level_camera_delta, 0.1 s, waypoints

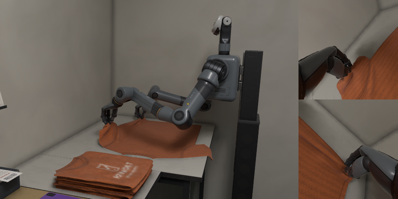R -46 518 2073, 4 100 0, -97 4 26, 0, tips 18 43 121, 24 58 124, 6 58 124, -13 53 121. L -216 444 1652, -7 100 5, 80 9 -59, 0, tips 16 -45 121, 24 -56 125, 6 -55 124, -13 -50 121. Base. Camera 550, 0 18 98, 100 -3 0

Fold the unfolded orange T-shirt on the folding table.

R503496499t503522489i499484493m500491496r500500500 L524485494501489502500t504479489i499518492m500507496r500501500 B500500500
